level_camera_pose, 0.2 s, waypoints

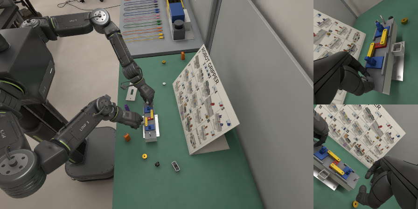R -149 711 377, 0 100 0, 100 0 8, 9, tips 15 24 91, 15 54 91, 5 37 62, -8 34 56, -18 33 50. L -103 811 562, 0 100 0, -76 0 64, 6, tips 13 -26 105, 13 -51 106, 5 -38 54, -8 -35 48, -18 -35 44. Base. Camera 912, -5 83 56, 100 7 0
R463678344500600500600500508009t500500500i500500500m500500500r500500500l500500500 L474703391500600500424500564006t500500500i500500500m500500500r500500500l500500500 B500500500

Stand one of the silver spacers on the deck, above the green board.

Rl500500499 L474703391500600500424500564010t500503500i500497500r500501501
